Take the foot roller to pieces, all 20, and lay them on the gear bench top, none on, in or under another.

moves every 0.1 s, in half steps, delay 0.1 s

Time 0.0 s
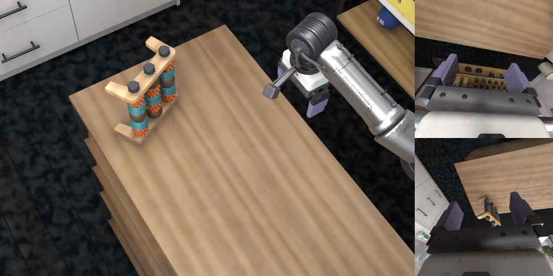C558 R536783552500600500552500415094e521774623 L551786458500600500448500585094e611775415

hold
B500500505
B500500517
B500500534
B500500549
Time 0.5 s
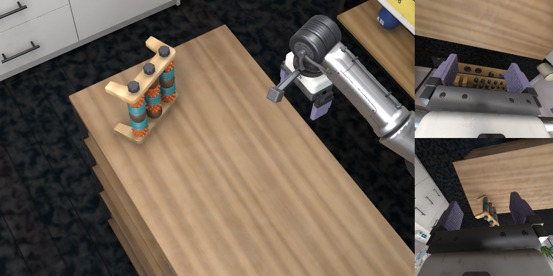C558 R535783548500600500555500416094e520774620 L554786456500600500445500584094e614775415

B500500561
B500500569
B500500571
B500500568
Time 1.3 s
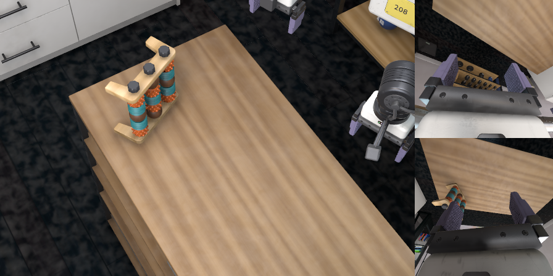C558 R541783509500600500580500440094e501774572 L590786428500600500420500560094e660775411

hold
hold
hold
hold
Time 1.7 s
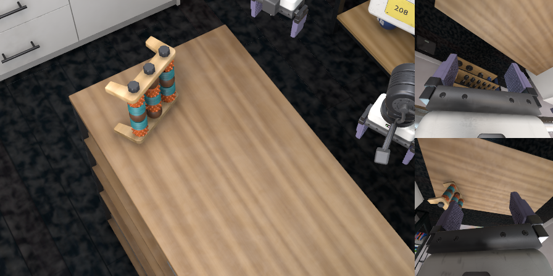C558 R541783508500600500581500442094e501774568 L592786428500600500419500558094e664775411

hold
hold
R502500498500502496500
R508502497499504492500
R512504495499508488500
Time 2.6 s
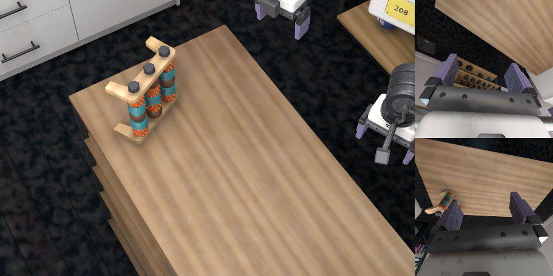C558 R545784506512599498575489435094e500776568 L592786428500600500419500558094e664775411

R535498487501526464500e499506514
R537494485504530458500e499510514
R540488481506534452500e499512516
R540480479509538447500
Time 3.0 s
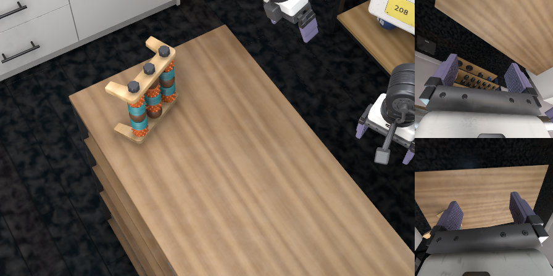C558 R552784504537593494557473423094e500777570 L592786428500600500419500558094e664775411

R538474475511542443500
R533464471516546437500
R527456468520548433500
R517448463526550428500e502514522 Le502500500
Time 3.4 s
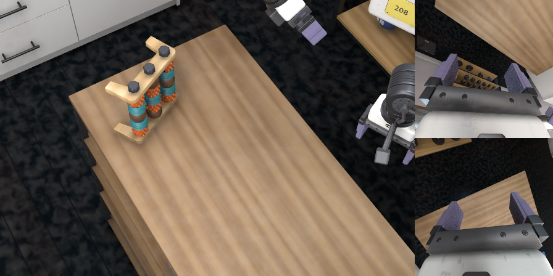C558 R560778498568572485517464408094e500781573 L592786428500600500419500558094e664775411

R504440458531552422500e502514522
R488434451535552419500e502512520
R471432447540552413500
R451434441544552408500
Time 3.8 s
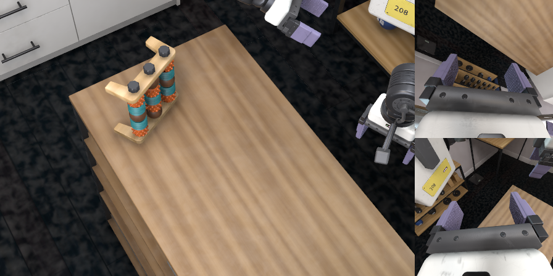C558 R561766490588533466468490406094e501784577 L592786428500600500419500558094e664774411

R429438440547550404500
R409442440549548398500
R389452440549546394500
R370464444548546390500
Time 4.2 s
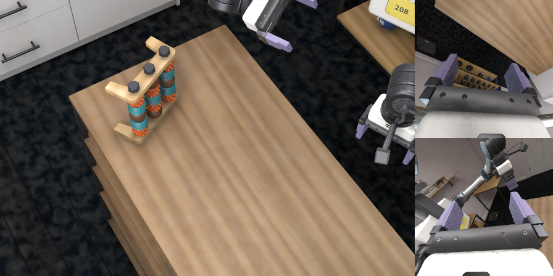C558 R548753477578489438451550429094e501787581 L592786428500600500419500558094e664774411

R354482451546544386500
R345500460542542383500
R338522472539542381500
R337542484535542379500
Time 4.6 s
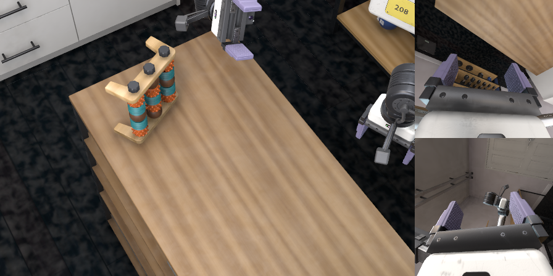C558 R518748467533467412497593464094e502788586 L592786428500600500419500558094e664774411

R342562498529542378500
R350578511525544378500e503510512
R363594524523546380500e503504514
R376602537518550383500e501500508
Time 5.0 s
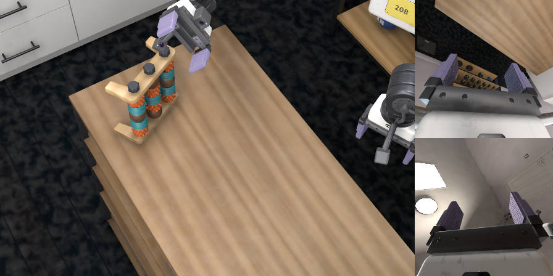C558 R485760466480483403566570474094e503791589 L592786428500600500419500558094e664774411

R396612545514552385500e501500506
R415612551512556389500e500498500
R437606555509558394500e500498500
R455596556509560400500e499500494
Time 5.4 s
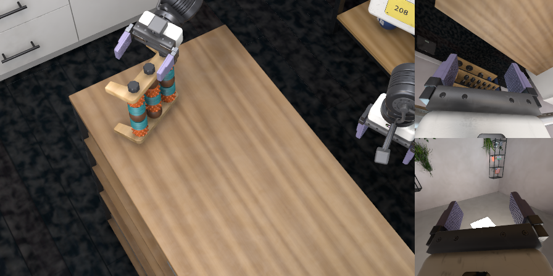C558 R463783475449525418585506448094e503791591 L592786428500600500419500558094e664774411

R471584556506562408500e497498488
R485570551508562414500e496494482
R498558546507562422500e496492482
R506544541508562430500e494488475
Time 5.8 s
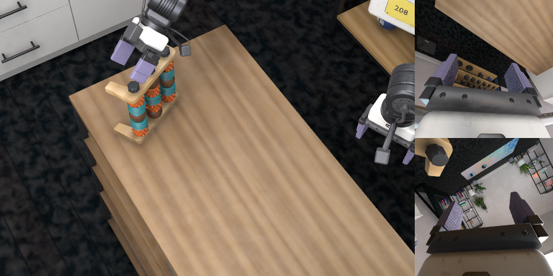C558 R456801487449565444543462418094e503790589 L592786428500600500419500558094e664775411

R511534537509558439500e494492473
R515520533511554447500e496492478
R519512532512552453500e496490478
R522506528514548459500e496486478
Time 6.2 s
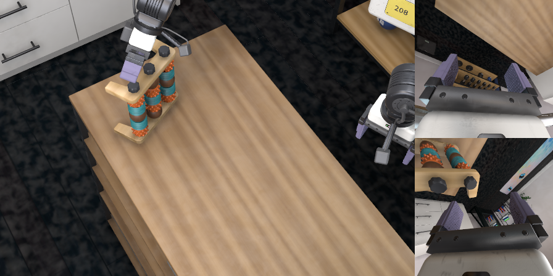C558 R458809495466588467486460409094e502788584 L592786428500600500419500558094e664775411

R522502524515544465500e496484478
R520498522515540469500e498488482
R518492522512536473500e497490484
R517492518512532477500e497488484
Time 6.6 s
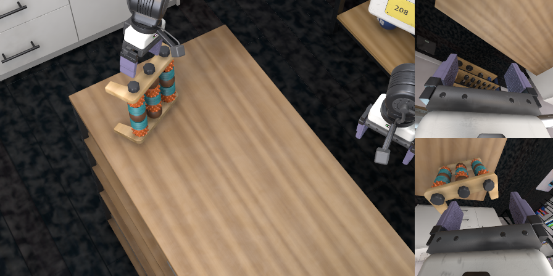C558 R463809500483597485448478418094e501786580 L592786428500600500419500558094e664775411

R517490516514528481500e499488488
R515492513511522485500
R511492511509518489500
R509494509507514491500
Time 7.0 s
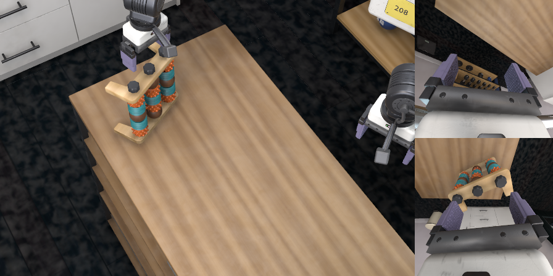C558 R466807504495600495430493429094e501783577 L592786428500600500419500558094e664775411

R506494505505510492500
R504496504504506496500
hold
hold
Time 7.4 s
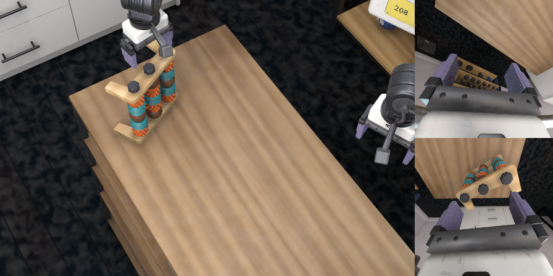C558 R467806505500600500424500435094e501783576 L592786428500600500419500558094e664775411

hold
R498514502500508500460
R497528506500518500460
R497536510500528500460
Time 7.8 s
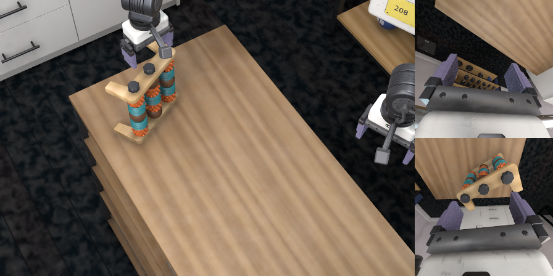C558 R467808505500600500421500438094e501783576 L592786428500600500419500558094e664775411

R497536510500534500500
R497536508500536500460
R497536506500536500460
R499542506500536500468e503510514
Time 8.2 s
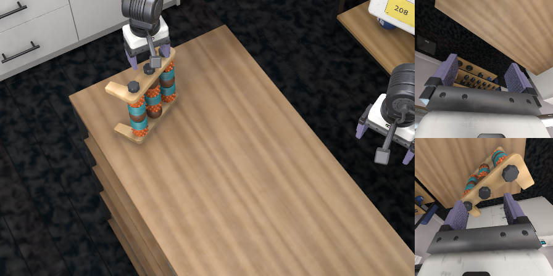C558 R467815507500600500409500459068e501786579 L592786428500600500419500558094e664775411

R500546504498536500500e501510510
R500548502500530500500e501512506
R500544500500524500500e502512504
R500526500
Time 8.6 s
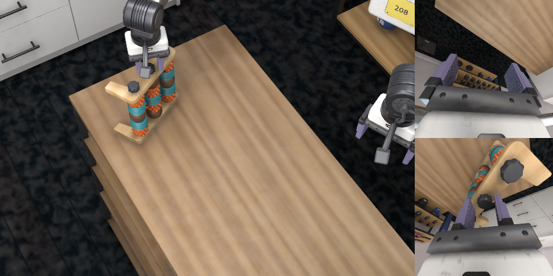C558 R467825508500600500402500482040e501789581 L592786428500600500419500558094e664775411

R500510500500504500500
hold
R500500500500500500476
hold
hold
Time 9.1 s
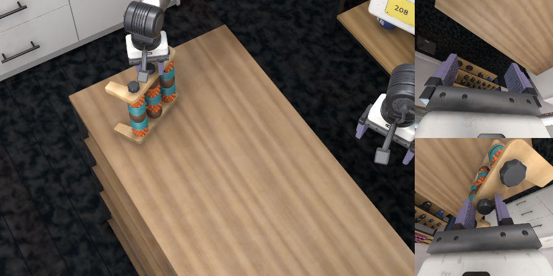C558 R467827508500600500401500486040e501790581 L592786428500600500419500558094e664775411

hold
hold
hold
hold
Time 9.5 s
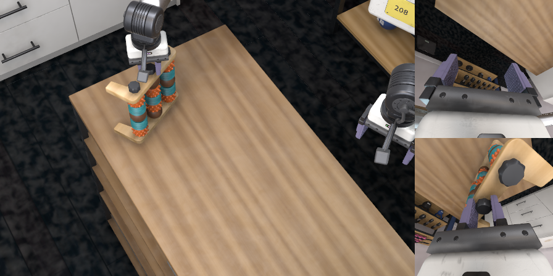C558 R466827508500600500401500486028e501790581 L592786428500600500419500558094e664775411

hold
R502500500500456500500
R502500500500410500500
R500498500500388500500
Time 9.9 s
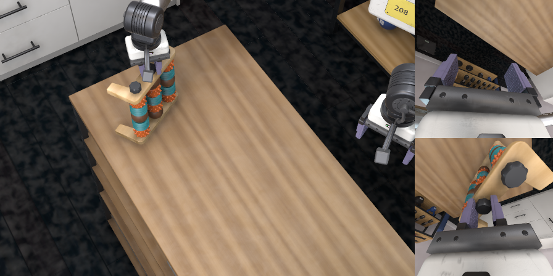C558 R467827508500600500406500466027e501790581 L592786428500600500419500558094e664775411

R498498500500386500500
R500498502500386500500e500496502
R500500502500388500500
R500500502500388500500
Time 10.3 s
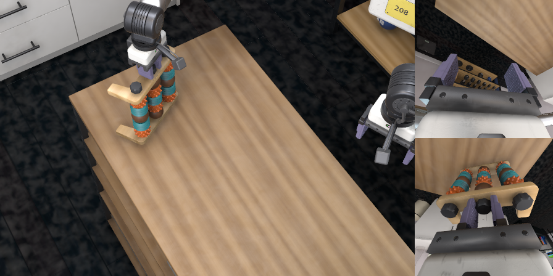C558 R467827508500600500461500408027e501790581 L592786428500600500419500558094e664775411

R500498502500388500500
R500498502500386500500e500494502
R500498502500386500500
R498500504500388500500
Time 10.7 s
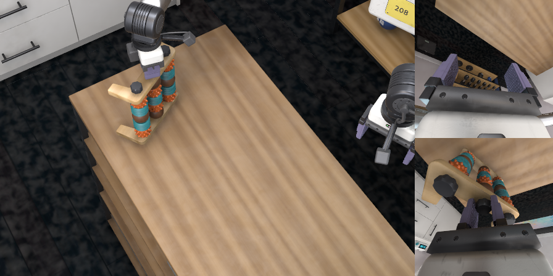C558 R467827507500600500540500409027e501789581 L592786428500600500419500558094e664775411

R498500504500388500500
R498500504500388500500e500490504
R500500504500388500500
R498500504500388500500
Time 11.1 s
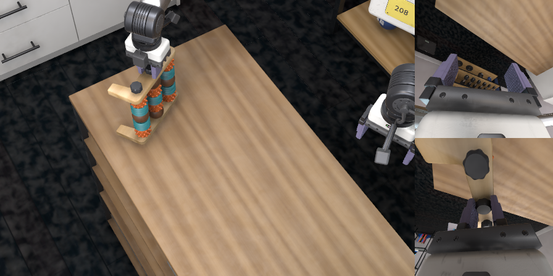C558 R467827507500600500594500467027e501788581 L592786428500600500419500558094e664775411

R498500504500388500500
R498500504500388500500
R498500504500388500500
R498500502500388502500
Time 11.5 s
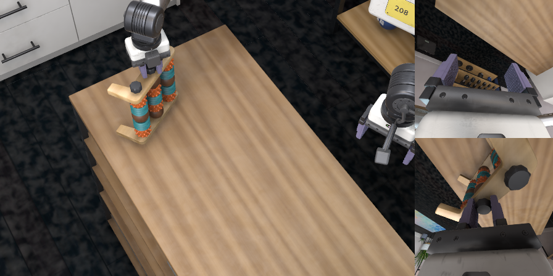C558 R467827508501600499589500546027e501788581 L592786428500600500419500558094e664775411

R498500502500388502500
R498500502500388502500e500494502
R498500502500388502500
R496500502502388502500
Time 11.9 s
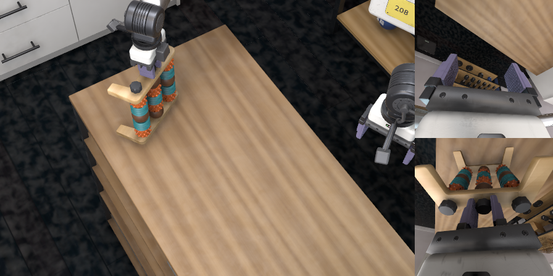C558 R467827508500600499528501596027e501788582 L592786428500600500419500558094e664775411

R496500502502386502500
R496500500500388500500
R498500498500394500500e500496500
R500500498500432500500
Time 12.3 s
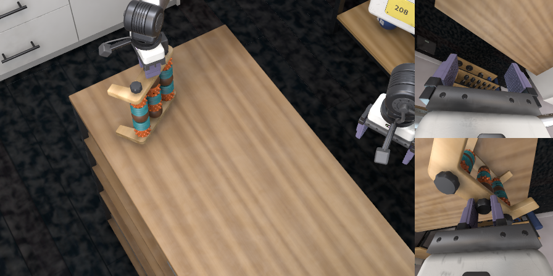C558 R467827508500600500449500586027e501788582 L592786428500600500419500558094e664775411

R500500498500474500500
hold
hold
R500500496500502500514
R500500496500502500513
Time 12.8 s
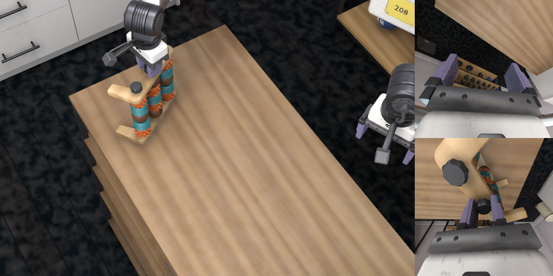C558 R467827508500600500433500574027e501787582 L592786428500600500419500558094e664775411

hold
hold
R500500502500508500500
R500500502500546500500
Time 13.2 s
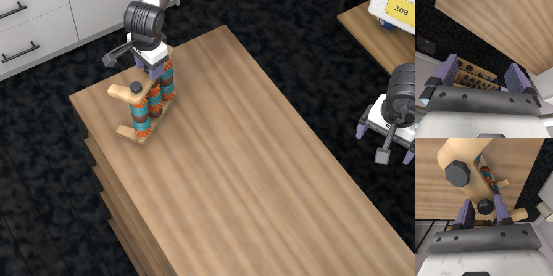C558 R467827508500600500433500574040e501787581 L592786428500600500419500558094e664775411

R500500500500586500500
R500500498500608500500
R500500500500612500500e500494502
R500500502500612500500
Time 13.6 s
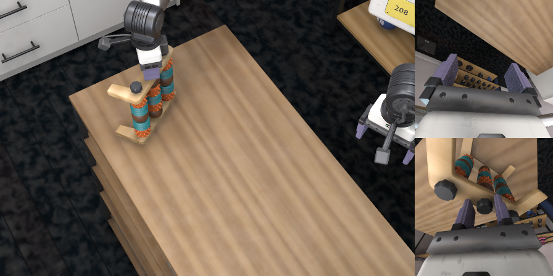C558 R467827508500600500489500599040e501788581 L592786428500600500419500558094e664775411

R500498502500612500500
R500500500500614500500
R500502498500612500500
R500500498500612500500
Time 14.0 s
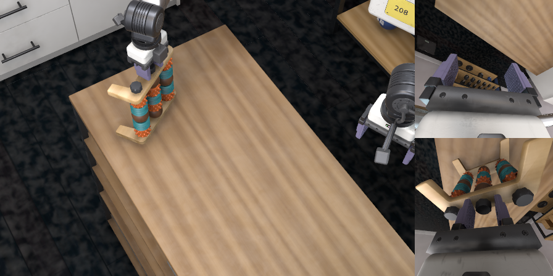C558 R467827508500600500565500576040e501788582 L592786428500600500419500558094e664775411

R500500500500612498500
R500500500500614498500e500496500
R500500500500612500500
R500498500500612500500
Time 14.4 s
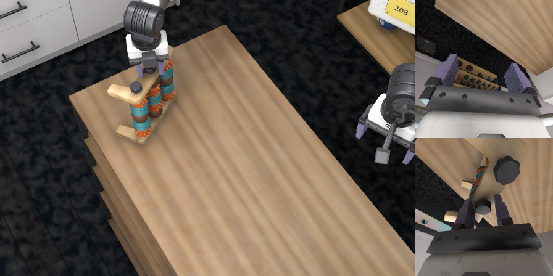C558 R467827508500600500600500505040e501788581 L592786428500600500419500558094e664775411

R500502502500612500500
R500500500500612500500
R500500500500612500500
R500500500500612500500e500500500
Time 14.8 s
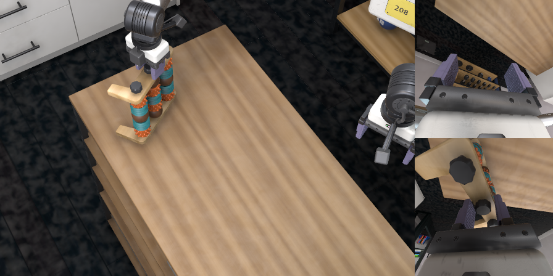C558 R467827508500600500572500431040e501789582 L592786428500600500419500558094e664775411

R500500500500612498500
R500500500500612498500
R500500500500612500500e500496502
R500500500500612500500
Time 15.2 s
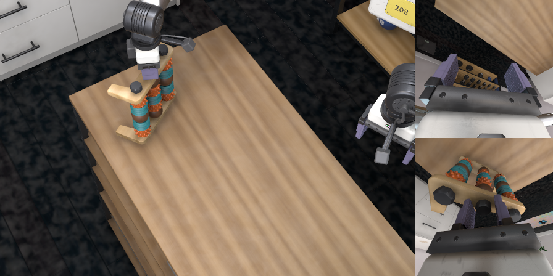C558 R467827508500600500499500400040e501789581 L592786428500600500419500558094e664774411

R500498500500612500500
R500500500500614500500
R500500500500612500500
R500500500500612500500
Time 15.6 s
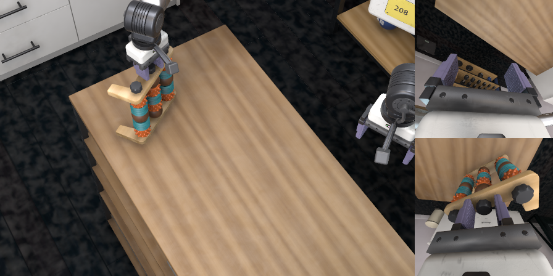C558 R467827508500600500426500433040e501789581 L592786428500600500419500558094e664775411

R500500500500604500500
R500500500500568500500
hold
hold
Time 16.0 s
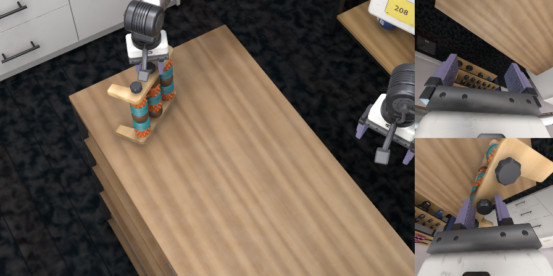C558 R467827508500600500401500486040e501790581 L592786428500600500419500558094e664775411

R500500500500500500476
hold
hold
hold
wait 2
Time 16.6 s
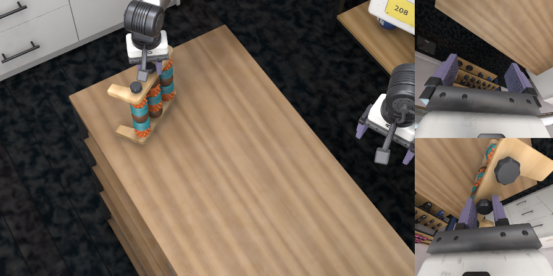C558 R466827508500600500401500487028e501790581 L592786428500600500419500558094e664775411

R500502500500492500500e500492502
R500500500500454500500
R502500500500412500500
R502500500500392500500
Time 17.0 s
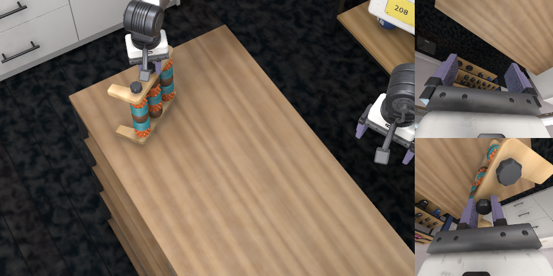C558 R466827508500600500403500474027e501789581 L592786428500600500419500558094e664774411

R500500500500390500500
R500502500500388500500
R500500500500386500500e500492502
R502500498500386500500
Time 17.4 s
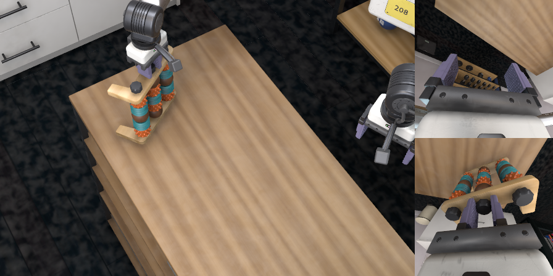C558 R466827508500600500451500413027e501790581 L592786428500600500419500558094e664775411

R500502498500388500500
R500502498500388500500
R500502498498388500500
R500502498498386500500
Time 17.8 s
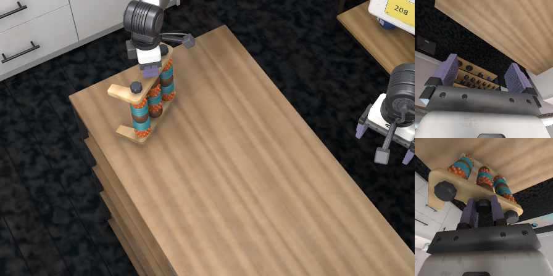C558 R466827508500600500530500405027e501789581 L592786428500600500419500558094e664775411

R500502498498386500500e500496502
R502502498498388500500
R502502498498388500500
R502502498500388500500
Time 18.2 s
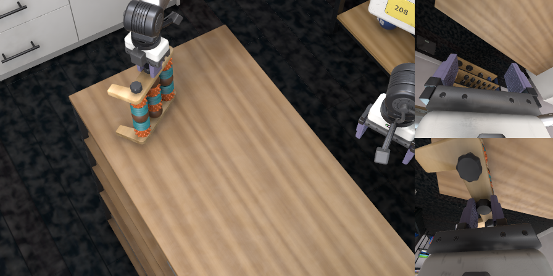C558 R466827508500600500590500457027e501788581 L592786428500600500419500558094e664774411

R502502498500386500500
R500502498500386498500e500494500
R500502498500388498500
R502502498498388498500
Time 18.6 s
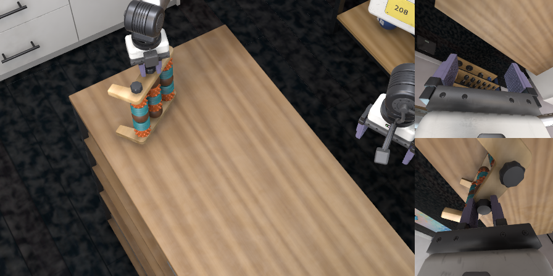C558 R466827508500600500593500536027e501788581 L592786428500600500419500558094e664775411

R502502498500388500500
R502502498500386500500
R502502498500388500500
R500502498500388498500e500492500
